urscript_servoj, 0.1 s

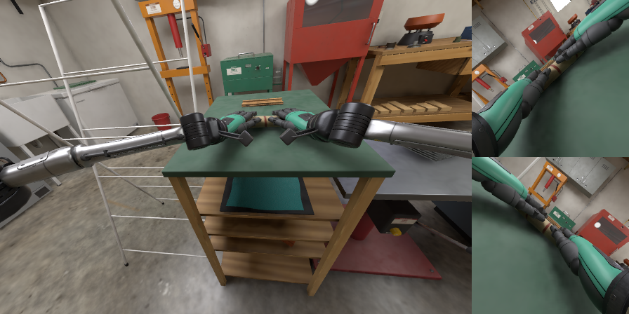R joints 117 35 -93 95 -139 40 -120, 726 1 820, 42 21 -88, 79 39 47, 27, tips 55 104 74, 27 143 97, 4 149 106, -17 145 97, -40 123 85. L joints 120 54 -96 108 35 -45 67, 714 136 820, 46 -10 -88, -86 21 -47, 27, tips 56 -104 74, 27 -144 96, 4 -148 108, -17 -145 98, -40 -123 85. Torso joints 59. Base. Camera 275 25 1080, 77 26 -58, 24 -96 -11
servoj([2.0393, 0.6127, -1.6266, 1.6665, -2.4343, 0.6942, -2.0953]) # right
rq_move(183) # right
set_thumb([0.055, 0.104, 0.074]) # right
set_index([0.027, 0.143, 0.097]) # right
set_middle([0.004, 0.149, 0.106]) # right
set_ring([-0.017, 0.145, 0.097]) # right
set_little([-0.040, 0.123, 0.085]) # right
servoj([2.0875, 0.9382, -1.6833, 1.8818, 0.6195, -0.7815, 1.1632]) # left
rq_move(184) # left
set_thumb([0.056, -0.104, 0.074]) # left
set_index([0.027, -0.144, 0.096]) # left
set_middle([0.004, -0.148, 0.108]) # left
set_ring([-0.017, -0.145, 0.098]) # left
set_little([-0.040, -0.123, 0.085]) # left
set_torso([0.059])
set_base([0.000, 0.000, 0.0000])

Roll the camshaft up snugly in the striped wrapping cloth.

servoj([2.0550, 0.5289, -1.6393, 1.4940, -2.3494, 0.6244, -2.1836]) # right
rq_move(181) # right
set_index([0.027, 0.142, 0.097]) # right
set_middle([0.004, 0.151, 0.104]) # right
servoj([2.1070, 0.8686, -1.7033, 1.7294, 0.6862, -0.7100, 1.0983]) # left
rq_move(185) # left
set_index([0.027, -0.143, 0.097]) # left
set_middle([0.005, -0.149, 0.106]) # left
set_ring([-0.017, -0.144, 0.098]) # left
set_little([-0.039, -0.123, 0.085]) # left
set_torso([0.057])
set_base([0.000, 0.000, 0.0001])
